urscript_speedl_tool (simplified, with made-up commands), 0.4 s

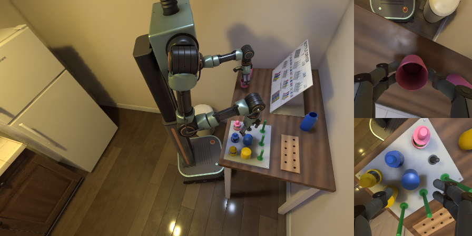R 205 853 526, 0 100 5, 81 -4 59, 69, tips 0 -44 145, 12 43 146, -12 43 146. L 289 918 982, 0 100 0, -3 0 100, 45, tips 0 31 145, 12 -31 146, -12 -32 147. Base. Camera 994, -18 77 61, 97 23 0

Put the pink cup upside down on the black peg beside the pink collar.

right: speedl(in_tool([0.094, 0.084, -0.029, -0.27, 0.54, 0.11]), a=5)
right: rq_move(114)
right: set_thumb([0.000, 0.000, 0.000])
right: set_index([0.000, 0.000, 0.000])
right: set_middle([0.000, 0.000, 0.000])
left: speedl(in_tool([0.008, -0.087, -0.079, 0.47, -0.03, 0.04]), a=5)
left: rq_move(193)
left: set_thumb([0.000, 0.000, 0.000])
left: set_index([0.000, 0.000, 0.000])
left: set_middle([0.000, 0.000, 0.000])
set_base([0.000, 0.000, 0.000])
